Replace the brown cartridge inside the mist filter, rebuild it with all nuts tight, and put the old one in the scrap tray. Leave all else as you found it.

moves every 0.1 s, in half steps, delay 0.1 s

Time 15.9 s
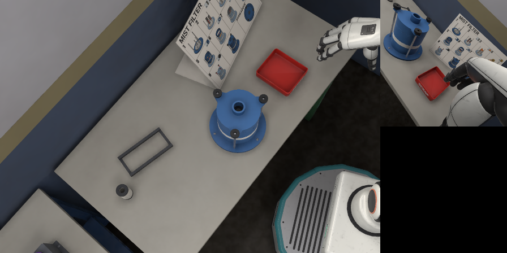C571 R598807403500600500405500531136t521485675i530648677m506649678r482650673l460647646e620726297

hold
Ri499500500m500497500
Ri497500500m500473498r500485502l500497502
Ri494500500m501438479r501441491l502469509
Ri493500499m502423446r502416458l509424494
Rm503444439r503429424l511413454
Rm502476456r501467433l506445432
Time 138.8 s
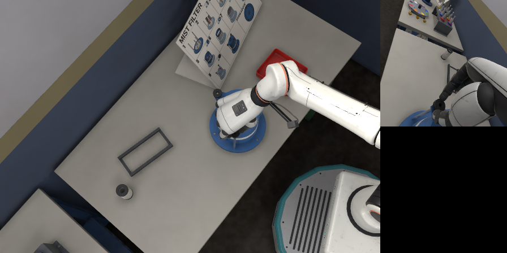C571 R506810347497600503410499457011t521545677i522590678m509564589r486561580l469560572e609726297

R502498501499462498500
R502500501499462498500
R502500499499462498500
R502500499499462498500
R502500499499462496500
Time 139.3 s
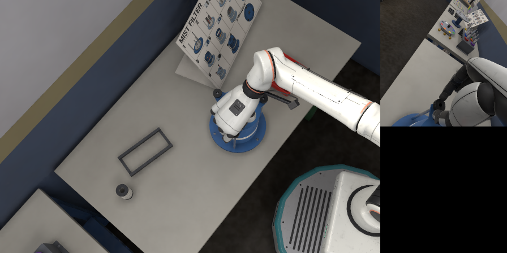C571 R506810347496600503431499428010t520545677i522590678m509564589r486561580l469560572e601729305

R500500500499462496500
R500502500499462496500t502510497
R502502499499462496500
R502502499499474498500
R502500499499490498500
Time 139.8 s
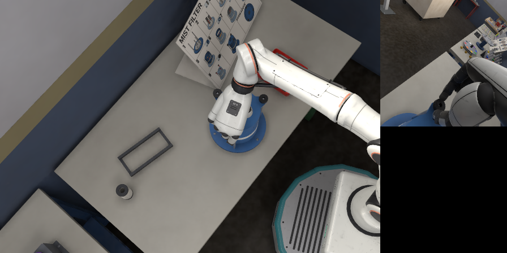C571 R506810347496600502461500408010t521545677i522590678m509564589r486561580l469560572e592733312

hold
hold
R502498499500500500500
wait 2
R502496501
hold
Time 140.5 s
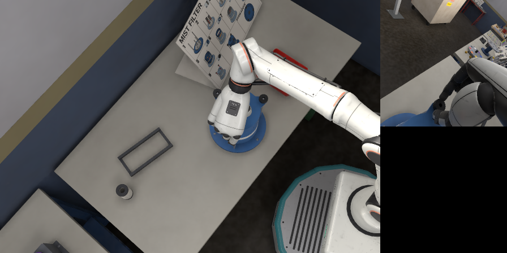C571 R506810347497600501463500407011t521545676i522590678m509564589r486561580l469560572e592733312

hold
R502498499
R502496499
hold
R502496499
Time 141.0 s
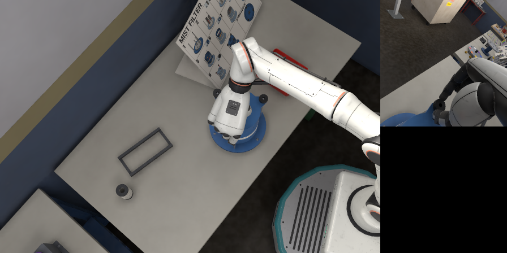C571 R506810347497600501463500407011t521545676i522590678m509564589r486561580l469560572e592733312

R502496499
R502496499
R502496499
hold
hold
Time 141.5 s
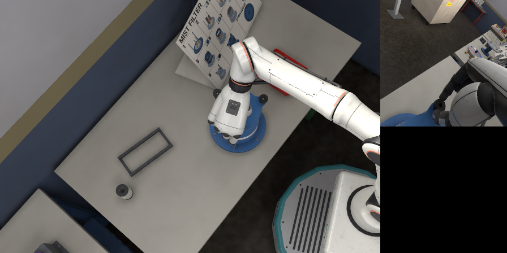C571 R506809347497600501463500407011t521545676i522590678m509564589r486561580l469560572e592733312

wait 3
Rt502512497
R502494501t503526492i503476492m500500502r499499502l501499502
R502490501t506543482i507460482
R502488499t507551475i510451475r500500501
R502488499m500500499r500501499l500500499
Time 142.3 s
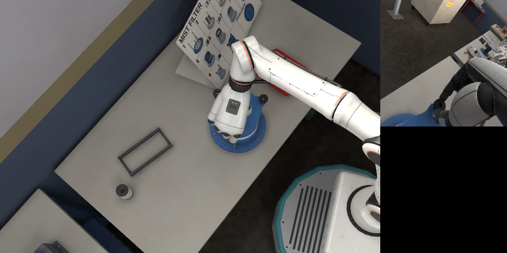C571 R506808347497600501463500407008t522547676i522590678m510563591r485560581l469559574e592733312

R502488501r500501498
R502488501t506548477i510450475l500501499
R502488499
hold
hold
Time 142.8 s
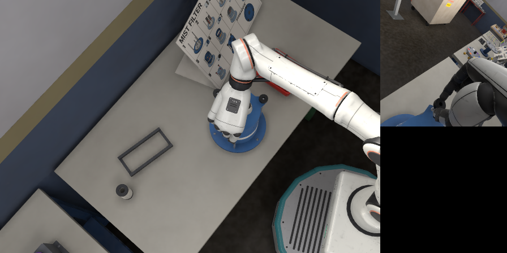C571 R506805347497600501463500407007t522548676i522591678m510563590r486561580l468560573e592733312

hold
R501492498
R501484496
R499476489500504500500
R496472478500508500500
R491484453500516500500
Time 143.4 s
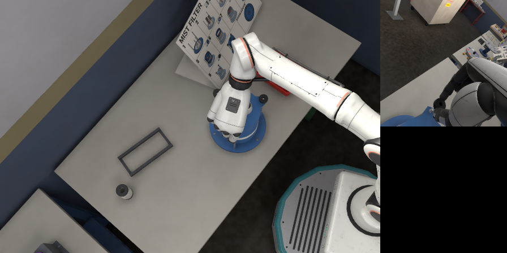C571 R506802346497600501461500408007t522548676i522591678m510563590r486561580l468560573e593732310

R489502432500524500500
R487512419501528502500
R485514416501530502500
R487522419499530502500
R486534427499530504500
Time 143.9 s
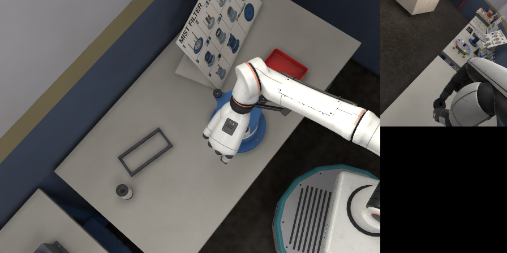C571 R502804326499600503440501420007t522548676i522591678m510563590r486561580l468560573e604727298

R490552436499532504500
R493568448499532504500
R495578467501530504500
R499582483501530504500
R500582492501530504500
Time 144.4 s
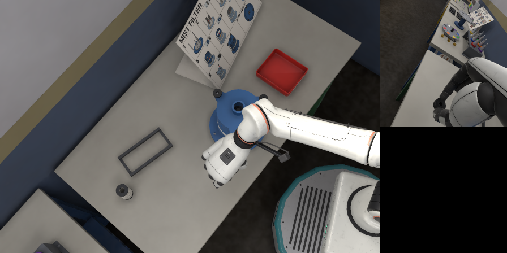C571 R499821312499600503420501441007t522548676i522591678m510563590r486561580l468560573e611726292

R501582498501528502500
R502582501501516502500
R502578501
R502564501
R501548502
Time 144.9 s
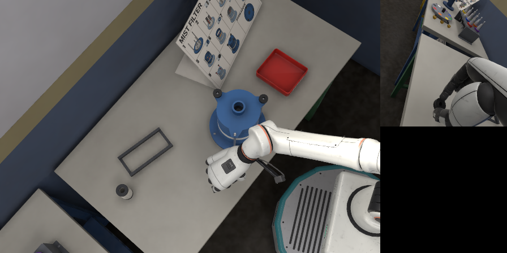C571 R498843311499600503411501454007t522548676i522591678m510563590r486561580l468560573e606727294

R503532505
R503518503
R501508502
hold
hold
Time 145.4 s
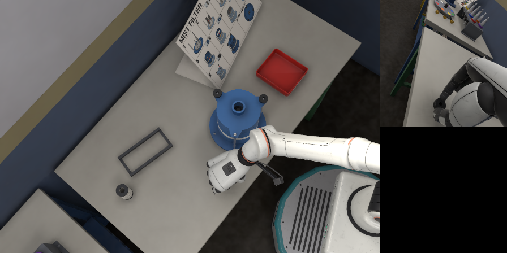C571 R498850312499600503411500454007t522548676i522591678m510563590r486561580l468560573e603727296

hold
Rt504542481i508455479m500501499r500501499l501500499
R502502499t503535486i507461484m500501498r500501498
R502504499t502529489i505467488
R502504499t502522493i503474492
R502504501t503520494i504477493
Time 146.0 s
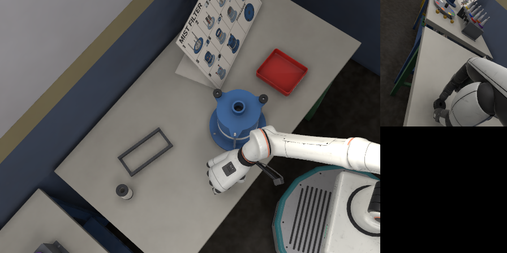C571 R498850312499600503411500454009t521547676i521590678m510564588r486562579l469560571e603727296

R502504501t502518494i503479493m500500501r499500500
R502504501t502518495i503481494
R502504501t502517495i503482495
R502504501t502516495i503483495
R500504500i502484495
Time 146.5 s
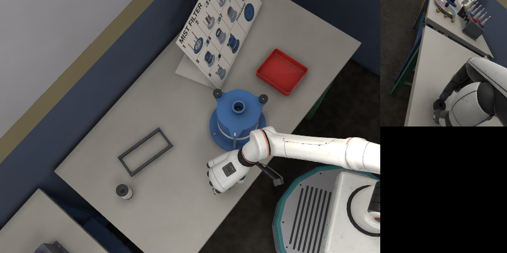C571 R498852312499600503411500454010t521546677i522590678m510564588r485561579l469560572e602727296

R500504500
R502504501t502515496
R504504501i502485496
R501504502
R500504500
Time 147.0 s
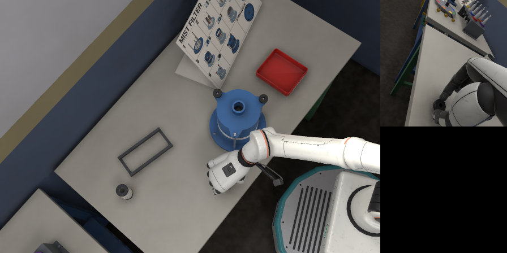C571 R498853312499600503411500454010t521546676i522590678m510564588r485561579l469560572e601728297

R500504500t502515496
R502504501
R502504501
R502506501
R502498501
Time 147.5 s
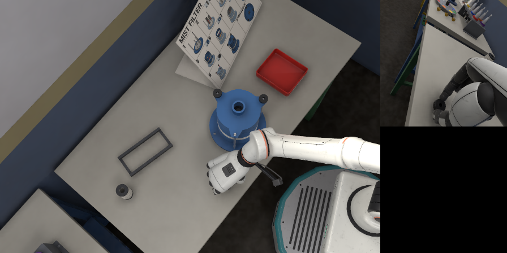C571 R498854312498600503411500454010t521546676i522590678m510564588r485561579l469560572e600728297

hold
hold
hold
hold
hold
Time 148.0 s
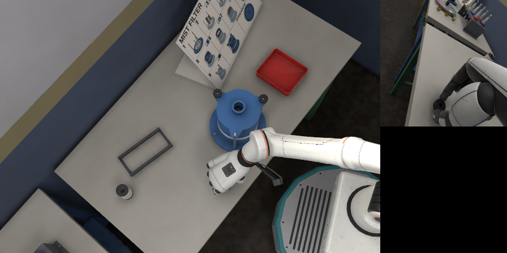C571 R498854312498600503411500454010t521546676i522590678m510564588r485561579l469560572e600728297

Rt501512497i502488497
Rt501504499i501495499
Rt500499500i500501500l500500501
Rt500499500l500500501
Rt500499500i500502500l501500500
Rt500498500i500502500l501500500
Rt500494500i500505500m500499502r500499501l501499501
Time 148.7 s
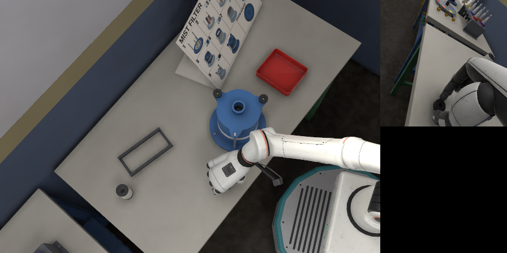C571 R498854312499600503411500454014t521543677i522592678m510564589r485561579l468560572e600728297

Rt500488500i500510500m500497505r500498506l501497504
Ri499508500m500496508r500498505l501497508
Ri500505500m499498511r501498509l501498505
Rm499500509r500499506
Rm499501508r500500505l501500502
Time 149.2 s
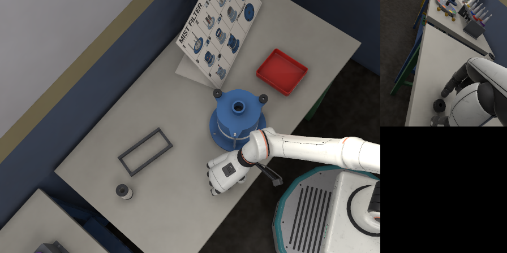C571 R498854312499600503411500454028t521532677i521602678m509560599r486558587l469556579e600728297

Rm500500503r500500503
Rm500501503r500500503l501500502
Rl500500502
Rr500499502l500500502
Rl500500503
Rr500499501
R502492499
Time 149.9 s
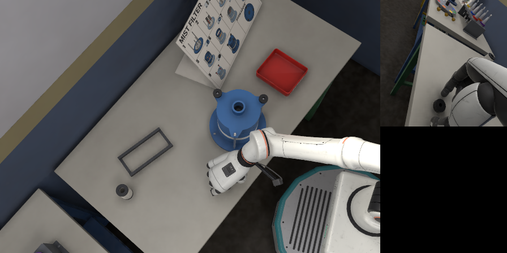C571 R498854312499600503411500454030t521531677i522602678m509562605r486557593l469556584e600728297

R502484499l501499501
R502472499
R502458499
R500440500500502500500
R498428499498504499500
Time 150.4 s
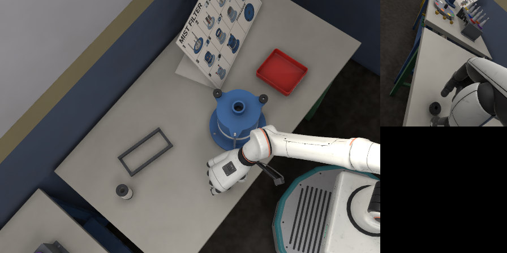C571 R498845312498600503411500455030t521531677i522602678m509562605r486557594l470555585e606727294

R500418500498508499500
R502414501500514500500
R501408502501516498500
R502406501499514498500
R503406503498514499500
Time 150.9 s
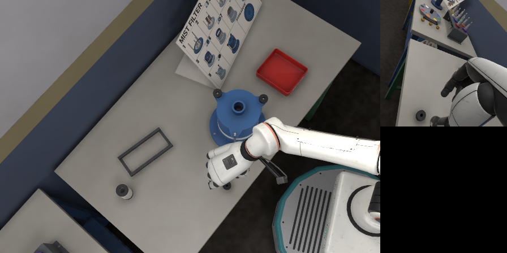C571 R498821312499600503406500465030t521531677i522602678m509562605r486557594l470555585e618726289

R504410507498516499500
R509416519499516498500
R514424536501514498500
R525444555500514500500
R533462570498514499500
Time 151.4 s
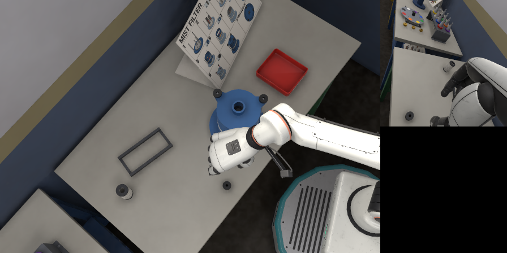C571 R502800320499600502402499480030t521531677i522602678m509562605r486557594l470555585e625726285

R538480576499514498500
R541492581501516498500
R543500582501516498500
R543500580501514498500
R543498580501514498500
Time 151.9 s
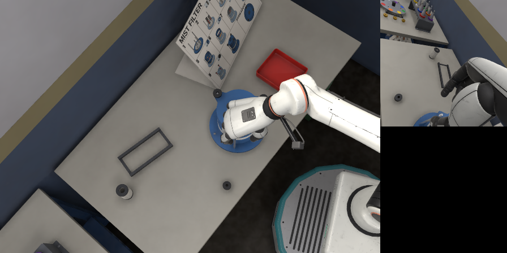C571 R512797341499600501400499494030t521531677i522602678m509562605r486557594l470555585e625726283

R544498578501516498500
R543498580501516498500
R541498579501514498500
R543500582501514498500
R541504579501516498500
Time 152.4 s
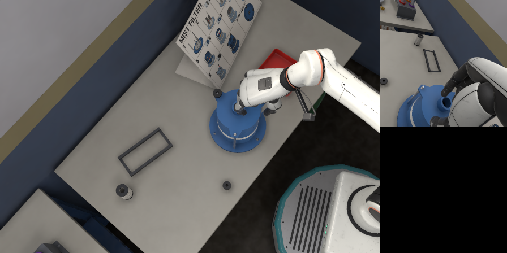C571 R523796362499600499400499508030t521531677i522602678m509562605r486557594l470555585e621726285

R537512572501512498500
R530524559502506499500
R518536539502502499500
R508542515
R503534503
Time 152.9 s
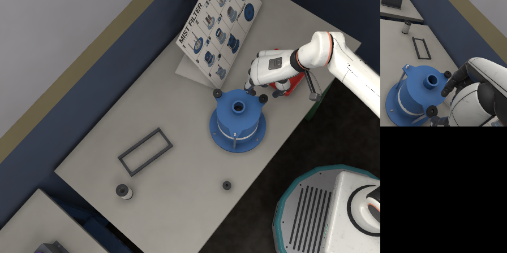C571 R530803376500600499401500514030t521531677i522602678m509562605r486557594l470555585e617726290

R502520499
R502508501
hold
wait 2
R501502498
R501506498
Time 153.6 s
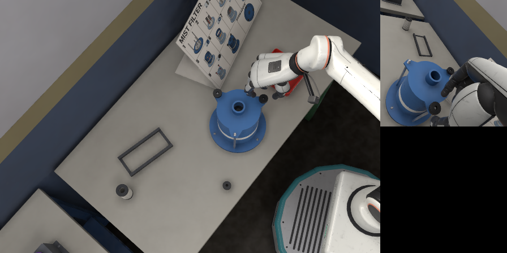C571 R530806376500600500401500514030t521531677i522602678m509562605r486557594l470555585e617726291

R498508499
R498510499
R501510498
R501510498
R501510498
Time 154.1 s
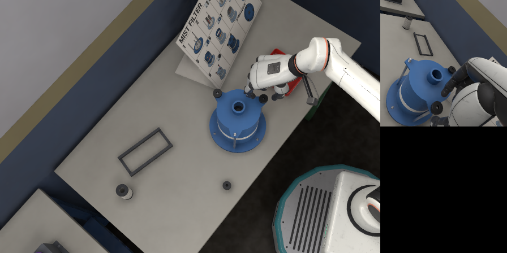C571 R530809376500600500401500514030t521531677i522602678m509562605r486557594l470555585e617726291

R501510498501500498500
R500510500
R500510500
R502508499
R502504499
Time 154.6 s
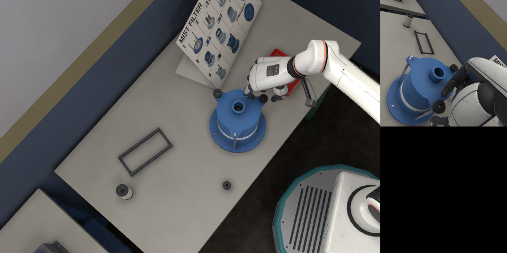C571 R530812376501600500401501514030t521531677i522602678m509562605r486557594l470555585e617726292

hold
hold
Rt500504500i499496500
Rt500505500i499494500
Rt500505500i500494500
Rt500505500i500493500
